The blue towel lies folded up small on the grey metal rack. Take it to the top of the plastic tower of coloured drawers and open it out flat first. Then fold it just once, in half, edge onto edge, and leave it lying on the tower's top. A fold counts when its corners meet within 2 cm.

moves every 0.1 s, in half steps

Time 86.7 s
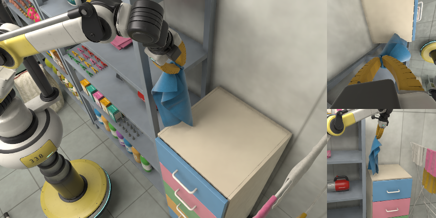C551 R504639399525587542434547441005e385611399

hold
hold
hold
R498500500500502500500
R498500498500504502500
R497500495502508502500
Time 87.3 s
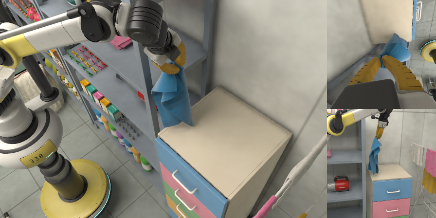C551 R504639399525588541432546443005e384611399

R495500493504510503500
R493498491503512505500
R493498491503516505500
R493502493503516505500
R493502493503516505500
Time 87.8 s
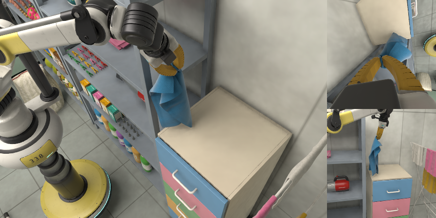C551 R502639397527587541425546452005e381608399

R493500491505516505500
R495500491505516505500
R495502493503516506500
R495502493503516506500
R497502494503516505500
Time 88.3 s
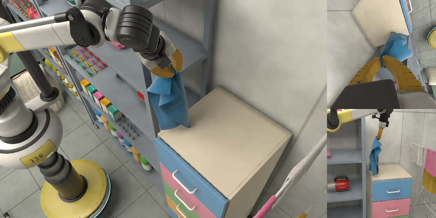C551 R501640394529587540416543468005e378605399

R499502492503514505500
R501506494503512505500
R503512494504512503500
R501518494504512503500
R501522492504512503500
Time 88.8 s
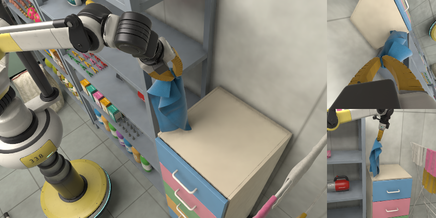C551 R501643393531586539411542479005e376604399

R503524492504510503500
R505522493504508503500
R503516494502506502500
R502510498502504502500
R502506500
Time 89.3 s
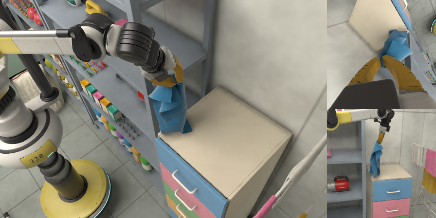C551 R502647392532586540410540485005e375604399

hold
hold
hold
hold
hold
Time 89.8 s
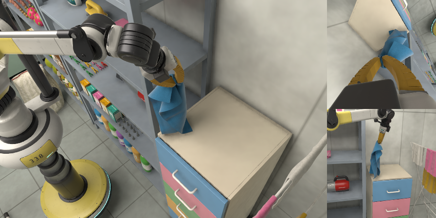C551 R502648391532586540410540485005e376604399

hold
hold
hold
hold
hold
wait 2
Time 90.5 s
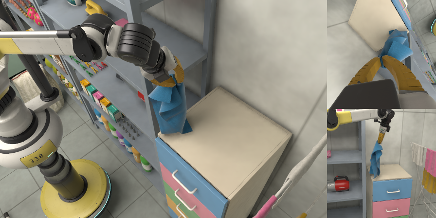C551 R502647391532586540410540485005e376604399

hold
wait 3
R500504498
R503508496498502500500
R507512493
R509516491498500500500
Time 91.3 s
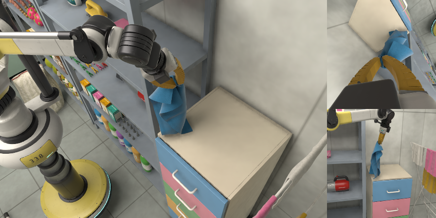C551 R502649391532586539410540486005e376604399

R512520485496500499500
R512524485494500501500
R512524485494500501500
R514522486
R515522482496502499500
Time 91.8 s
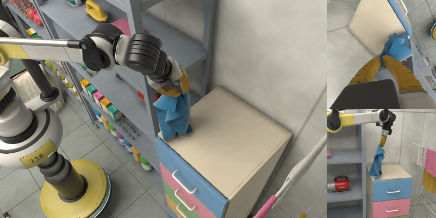C551 R506655387532588535409539484005e379607397

R515522482494502499500
R516522484
R518522484496500499500
R518522484496500501500
R518520484496500501500
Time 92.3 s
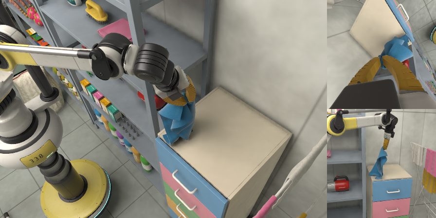C551 R510661382532589532409539483005e384611396

R520520485494500499500
R520520485
R516518488496500499500
R514514490
R511510493498500500500
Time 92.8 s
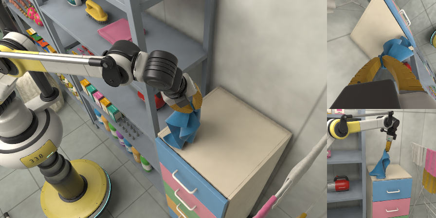C551 R515666379532590529409538481005e388616394

R509506495498500500500
R505504497
hold
hold
hold
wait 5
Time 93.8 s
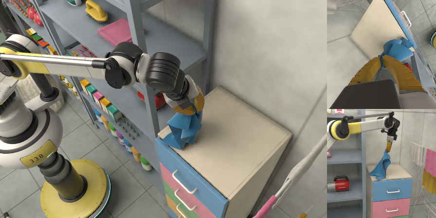C551 R516667378532591528409538481005e390617394

R502502498498500500500
R505504497
R509506495496498499500
R513508492494496501500
R518510488492496501500
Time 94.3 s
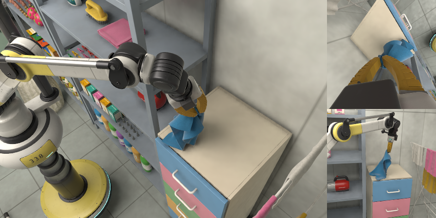C551 R518668377531592525410537478005e392619393

R520514487490496499500
R522516485488494498500
R523518483488494498500
R524520483488494498500
R524520483486494498500
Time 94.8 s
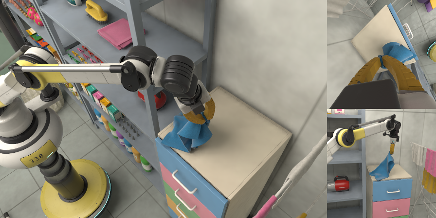C551 R524673372531593517412535469005e398628393

R524520483486494498500
R524522483486494498500
R524522483486494498500
R524522485486494496500
R524522485487496494500
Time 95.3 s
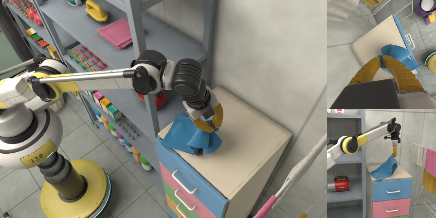C551 R530678368532594508414533461005e405640392

R522524485485496494500
R520522485485496494500
R520524485485496492500
R521524483485496492500
R521524483485496492500
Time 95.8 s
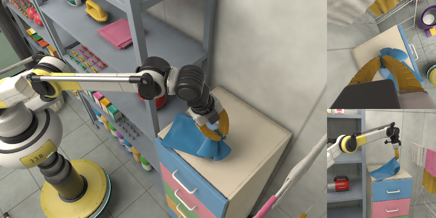C551 R536685363538592496418532452005e405638394

R523524483485498494500
R522526485485498494500
R520524489485496494500
R515520490487496494500
R511516491491498495500
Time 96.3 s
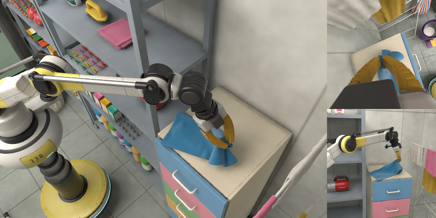C551 R541692360543589486421530446005e405638395

R511514493493498495500
R509510495494498497500
R506506497496500499500
R503504496496500499500
R500502498
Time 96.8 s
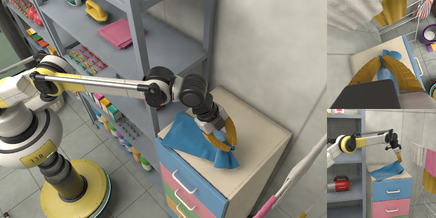C551 R543694359545587482422529444005e405639396

hold
hold
hold
hold
hold
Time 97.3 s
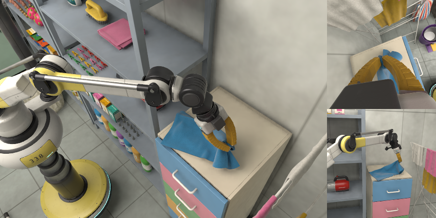C551 R543694359545587482422529444005e405638396

hold
hold
hold
hold
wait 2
R502502498
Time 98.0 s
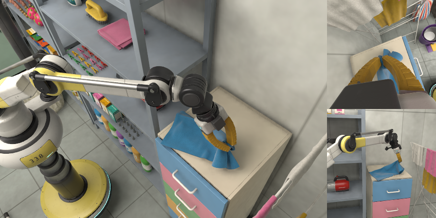C551 R543694359545587482422529444005e405638396

R505504495500500498500
R509508493499498496500
R509510493497498495500
R511512493495498495500
R515516492493498495500
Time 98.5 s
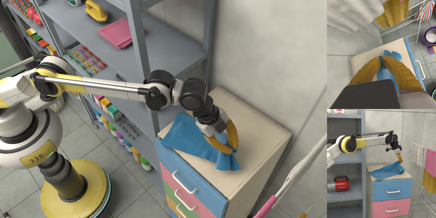C551 R545696357548586481424530443005e406639395

R517520490493498493500
R520522489493498493500
R518524486493498491500
R518524488493498491500
R517524490491498493500
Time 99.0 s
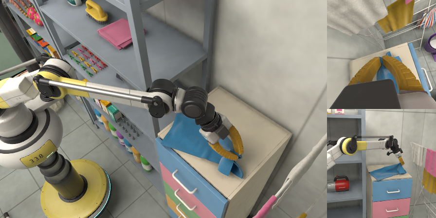C551 R550702354554581476427531439005e407642395

R517524490491498493500
R517524490493500493500
R517524490493500491500
R517526492493500491500
R517526492493500491500
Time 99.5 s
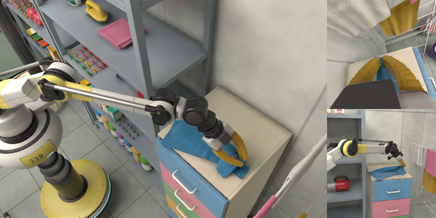C551 R555709352560575471430532436005e409646395

R517526492493500493500
R515526492493500493500
R513526494495500493500
R511522495497500495500
R507518495497500495500
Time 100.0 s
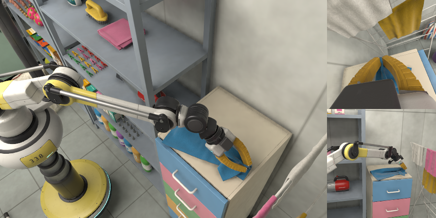C551 R559716350564569467432533435005e410651395

R506516497497500495500
R504510499
R504508499498502498500
hold
hold
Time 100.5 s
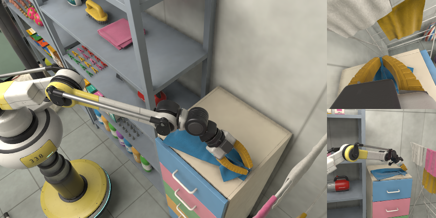C551 R560718349566567465432533435005e411653395

hold
R503500505500498500500
R509500509498494500500
R514500516498492498500
R516502518498490498500
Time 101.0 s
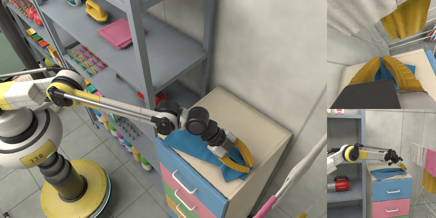C551 R562718351568566468435533432005e411654396

R515502520496490497500
R515502520496490497500
R515502520498490498500
R518502519498490498500
R518506519498490498500
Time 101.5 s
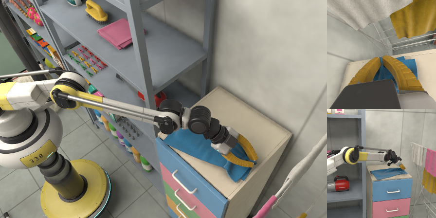C551 R566719357572564472442532425005e413658396

R515510520500490498500
R513512520500492498500
R512512518498492500500
R510510515500492500500
R507508511500494498500
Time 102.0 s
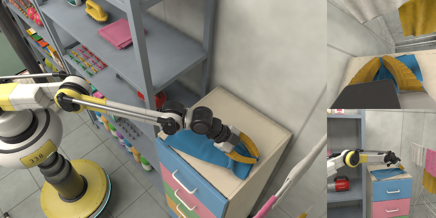C551 R569722361574564477448532421005e414663397

R503506505
hold
hold
hold
R502500500500500502512
R502498500500500502528
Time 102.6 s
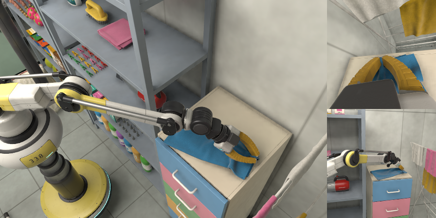C551 R570722362574563478449532420005e414664397

R500494500
R500490500502500498534
R500488500
R500486500500500500500
hold
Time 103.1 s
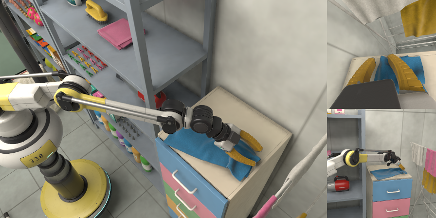C551 R570719362574563478449533421039e414662397

hold
R500500500
hold
R500498500
R498494500
R494488499500498502504
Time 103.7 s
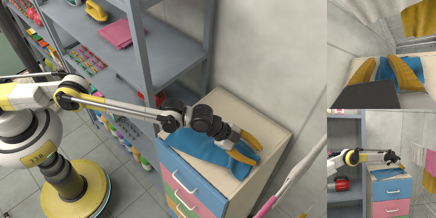C551 R570718362574563478449533421039e414661397

R490478501497498504500
R488472500497496504503
R485466504497496504500
R482466502497494504503
R477466503497490508500
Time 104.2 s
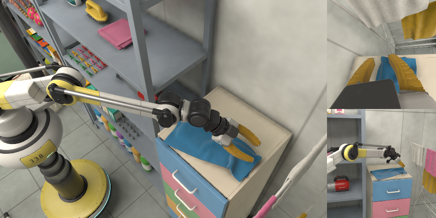C551 R566711362573565479451529418044e411652397

R475466503495486509507
R473468506494482511500
R473474508492476513513
R471478506492474515500
R469478504492474517505
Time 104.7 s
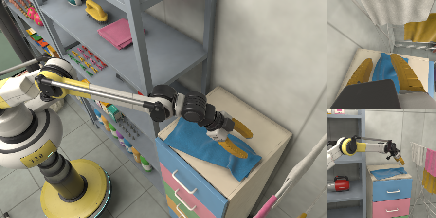C551 R559703364568572488464519409056e407642396

R469480504494474515500
R469482504494474515504
R469484502492474515500
R467486504492474515504
R467486506492472515500
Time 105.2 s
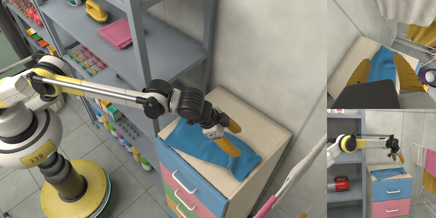C551 R550698365559581498485508401070e404637394

R467486506492474515505
R465486505492474515500
R467488506494474515505
R465488505494474515500
R465490503492472515505
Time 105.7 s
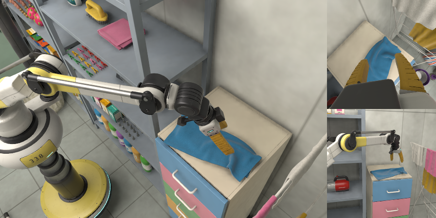C551 R541694366547588505509501400081e403635393

R465490505492472515500
R467490506494474515505
R467490506494474515500
R465490505494472515506
R463490503494472515500
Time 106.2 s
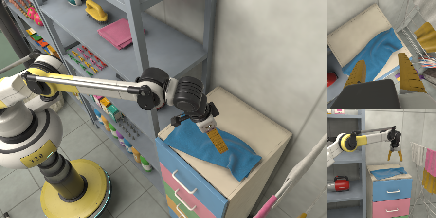C551 R532692368533594509534497406097e403636392

R463492503494472515505
R463492505494474513500
R465492507494474513504
R467492506494476513500
R471492504494478513503
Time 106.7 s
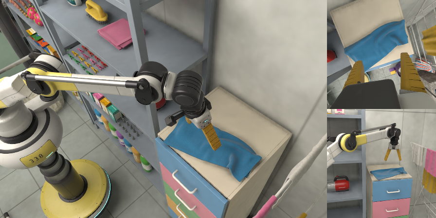C551 R522689369519598510557497418107e403635393

R477494503496482512500
R479498503497486508500
R486500502497490506500
R488498502499492506500
hold
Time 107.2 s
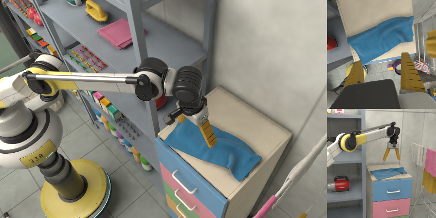C551 R517688370511599510567500425110e403636393

hold
hold
hold
R505506505503500496500
R509512509505500493500
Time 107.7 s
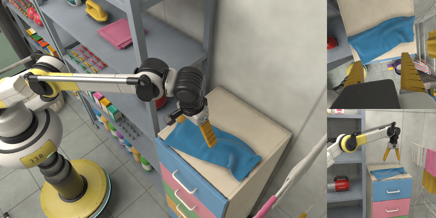C551 R517689370511599510567500426110e403636393

R511520512510500487500
R516526514514500484500
R522536519519500480500
R523542523521498479500
R523544527524498475500
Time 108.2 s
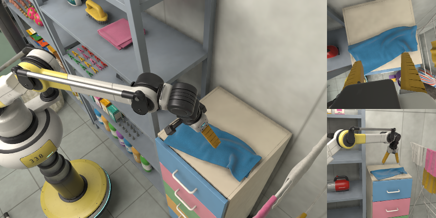C551 R522697375526594524567500426110e399629392

R523542525524500475500
R525548526524500475500
R527550524523498477500
R525550524521498477500
R525550522519500478500
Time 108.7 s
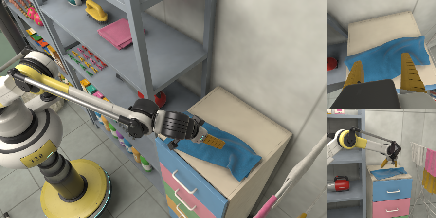C551 R529710382545579541568500427110e398630389

R522544519517500482500
R518540515514500486500
R513530510512500489500
R509520509507500493500
R505510507505500497500
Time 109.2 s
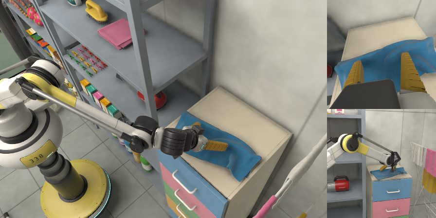C551 R533719386555567550568500426110e402636387

hold
hold
hold
R500502500
R500506500
R500508500
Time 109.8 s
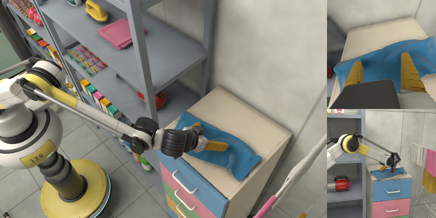C551 R533720386555567550568500426110e402637387

R498510500
R498510502
R498510502
R500510502
R500512500
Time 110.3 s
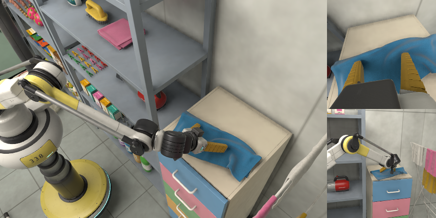C551 R533723386555567550568500426110e402638387

R500512500
R500512500
R500512500
R500512500
R500500500
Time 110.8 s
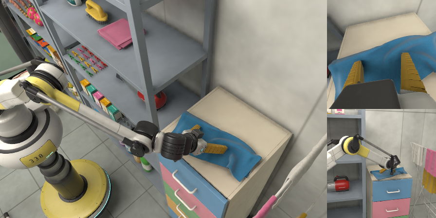C551 R533725386555567550568500426110e403639387

hold
hold
hold
hold
hold
hold
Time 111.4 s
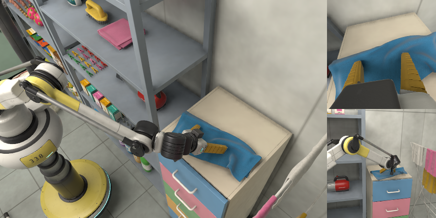C551 R533725386555567550568500426110e403639387

R504502503
R507502505
R511502510
R514502514
R518502517500502500500
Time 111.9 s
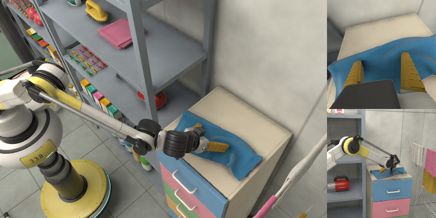C551 R535725388555567550568500426110e404640388

R520502519
R520502519
R519502521500502500500
R521502521
R521502521
